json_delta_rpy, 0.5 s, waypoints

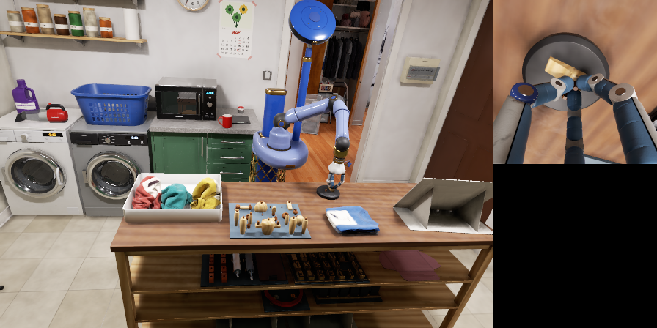R 463 217 58, -2 1 -100, 99 -16 -2, 6, tips 0 -10 146, 10 5 147, -11 6 147. Base. Camera 1792 -532 860, -88 17 -44, 15 99 7

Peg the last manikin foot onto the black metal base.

{"arm": {"position": {"x": 0.1, "y": -0.2, "z": 0.2}, "grip": 0.13, "thumb": {"thumb_x": 0.0, "thumb_y": -6.8, "thumb_z": 1.0}, "index": {"index_x": 5.8, "index_y": 3.3, "index_z": -0.9}, "middle": {"middle_x": -4.8, "middle_y": 3.3, "middle_z": -0.9}}, "base": {"forward": 0.0, "left": -0.1, "turn_left": 0.0}}
